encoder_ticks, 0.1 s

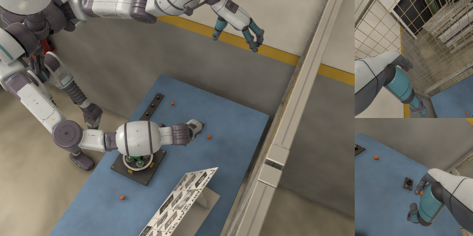R joints 97 14 -76 56 101 -64 -52, 860 83 69, -2 1 -100, 8 100 1, 16, tips 24 33 133, 25 84 135, 9 54 93. L joints 127 8 -35 42 22 -100 15, 953 189 668, 7 17 -98, -98 -15 -10, 119, tips 21 14 152, 30 -130 154, 6 -130 154. Torso joints 482. Camera 1253 -597 1458, -31 45 -84, 83 56 -1
3150,2210,1179,2689,3197,1315,1462,16,24,33,133,25,84,135,9,54,93,3493,2139,1651,2525,2294,907,2220,119,21,14,152,30,-130,154,6,-130,154,482

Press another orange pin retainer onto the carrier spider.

3155,2138,1168,2593,3169,1370,1508,16,24,33,133,26,83,135,9,54,93,3492,2139,1651,2527,2294,906,2220,119,21,14,152,30,-130,154,6,-130,154,482
